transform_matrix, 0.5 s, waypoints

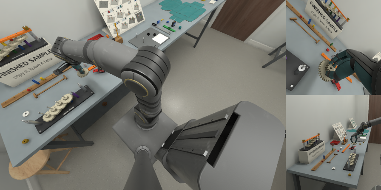R 475 92 139, 0 -1 -100, 100 -10 0, 18, tips 13 23 104, 20 53 105, 5 53 105. Base. Camera -18 114 551, 31 -32 -90, -72 -69 0
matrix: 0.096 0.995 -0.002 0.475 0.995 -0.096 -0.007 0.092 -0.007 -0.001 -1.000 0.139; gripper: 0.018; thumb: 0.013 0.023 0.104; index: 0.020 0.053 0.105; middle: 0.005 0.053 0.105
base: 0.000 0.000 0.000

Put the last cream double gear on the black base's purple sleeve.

matrix: 0.164 0.986 -0.001 0.449 0.986 -0.164 -0.002 0.208 -0.002 -0.001 -1.000 0.128; gripper: 0.003; thumb: 0.013 0.038 0.099; index: 0.018 0.045 0.103; middle: 0.005 0.047 0.102
